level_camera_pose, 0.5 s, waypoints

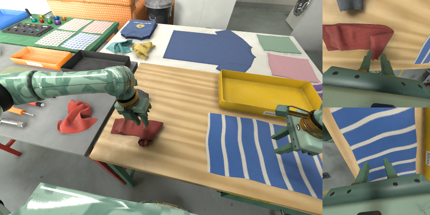R 385 432 186, -6 100 6, 29 -4 96, 40. L -75 461 286, 22 97 -6, 94 -23 -27, 26. Base. Head 10 52. Camera 1405, 0 79 62, 100 0 0
R596608296494600506529496596040 L481615321522597494594477473026 B500500500 E500500

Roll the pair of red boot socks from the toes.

L491615319484599505595517473026
